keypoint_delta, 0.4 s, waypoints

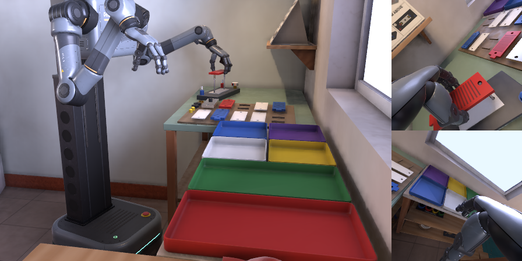R -153 156 1277, 0 100 0, 88 0 -48, 96, tips 17 -13 122, 29 106 123, 6 107 125, -18 107 121. L 128 261 2033, 1 100 0, -88 1 48, 50, tips 17 -12 123, 26 -79 125, 6 -79 125, -14 -43 56. Base. Camera 1198, 0 28 96, 100 0 0

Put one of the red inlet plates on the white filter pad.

R500500500 L500536500513500493488500507t502478497i499511499m500511498r500500500 B500500500
